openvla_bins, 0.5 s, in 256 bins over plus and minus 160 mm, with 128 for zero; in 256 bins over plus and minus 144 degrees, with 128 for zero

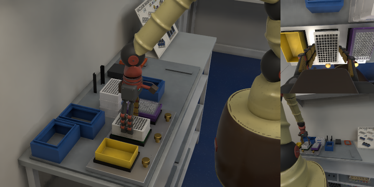R -32 107 1325, -3 84 54, 33 -50 80, 81. Base. Camera 1752, 3 -85 -53

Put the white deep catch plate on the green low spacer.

129 135 133 128 128 128 146 128 128 128
